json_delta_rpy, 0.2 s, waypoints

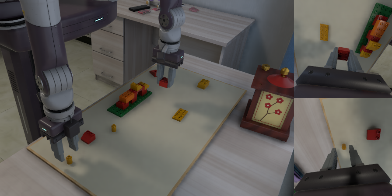R 347 -269 58, 0 0 -100, -1 100 0, 37. L 397 135 107, 0 0 -100, -100 -9 0, 31. Base. Camera 791 -567 583, -46 69 -57, 81 58 5

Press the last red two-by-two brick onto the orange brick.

{"right": {"position": {"x": -0.1, "y": 1.0, "z": -0.1}}, "left": {"position": {"x": -26.7, "y": -31.4, "z": 0.0}, "rotation": {"roll": -0.1, "pitch": 0.1, "yaw": -1.6}, "grip": 0.22}, "base": {"forward": 0.7, "left": 0.0, "turn_left": 0.0}}
